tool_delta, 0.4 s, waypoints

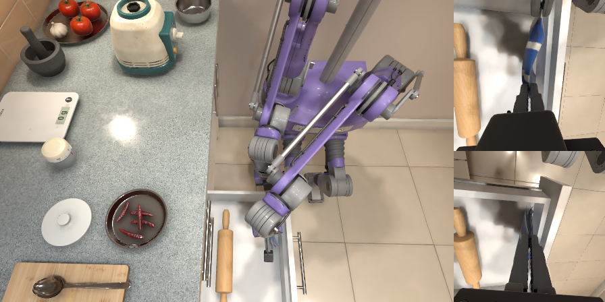R 134 940 366, 18 96 -23, 98 -18 2, 3. L 120 942 245, 18 98 10, 98 -19 10, 3. Camera 1090, -2 86 51, 100 2 0

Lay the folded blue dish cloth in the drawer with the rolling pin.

R512448539506502491499 L501456541509503494498
